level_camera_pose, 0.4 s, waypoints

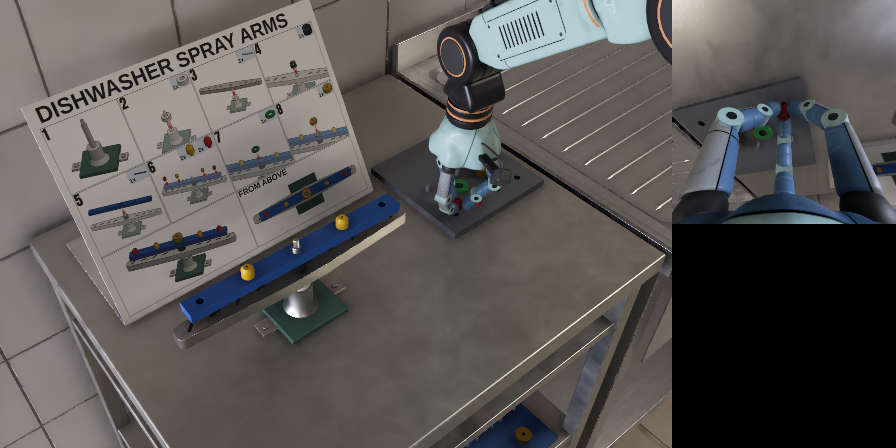R 162 734 800, 0 100 1, -99 0 13, 10, tips 0 -13 145, 11 7 145, -11 7 146. Camera 775, -1 70 72, 100 2 0
R541684450500600501401500513010t500500500i500500500m500500500

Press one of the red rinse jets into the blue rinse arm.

R536670447500600500405500532000t500514492i482489488m518489488
